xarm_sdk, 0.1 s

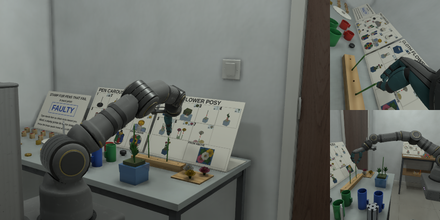R 681 142 154, 16 14 -98, 75 63 21, 9, tips 12 25 104, 14 48 105, 4 45 105. Base. Camera -529 -756 491, 79 59 -16, 61 -80 2
arm.set_servo_cartesian([681.2, 142.1, 154.0, 167.7, -0.3, 129.9])
arm.set_gripper_position(99)
arm.move_thumb(12.1, 24.6, 104.4)
arm.move_index(13.7, 47.9, 105.4)
arm.move_middle(3.8, 45.4, 104.9)
base.move(0.0, 0.0, 0.0)

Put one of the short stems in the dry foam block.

arm.set_servo_cartesian([681.2, 141.6, 142.5, 167.7, -0.3, 129.9])
arm.set_gripper_position(102)
arm.move_thumb(11.8, 24.3, 104.4)
arm.move_index(13.4, 47.5, 105.5)
arm.move_middle(3.9, 45.9, 105.2)
